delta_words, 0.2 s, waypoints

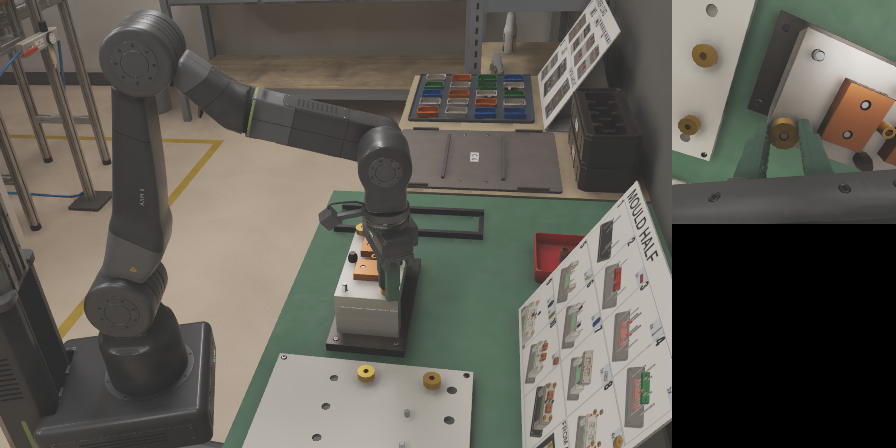R 39 648 847, 0 100 0, -26 0 97, 26. Camera 742, -4 53 85, 100 7 0

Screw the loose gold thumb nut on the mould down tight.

R right 0 tipaway 0 open 15
